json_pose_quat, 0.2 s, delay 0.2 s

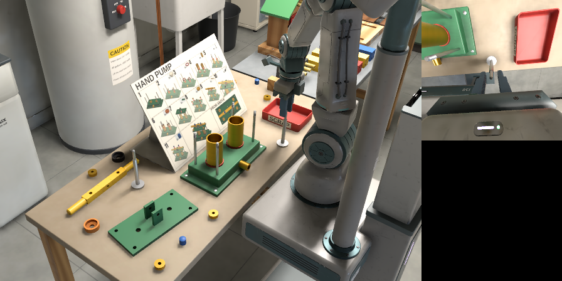R 289 -180 136, 0 0 -100, 4 -100 0, 26. Base. Camera -292 920 965, 49 -62 -61, -78 -63 0
{"arm": {"position": [0.289, -0.180, 0.136], "rotation": [0.001, -1.000, -0.021, -0.001], "gripper": 0.026}, "base": [0.000, 0.000, 0.000]}

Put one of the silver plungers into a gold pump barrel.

{"arm": {"position": [0.288, -0.180, 0.094], "rotation": [0.000, -1.000, -0.021, -0.001]}}
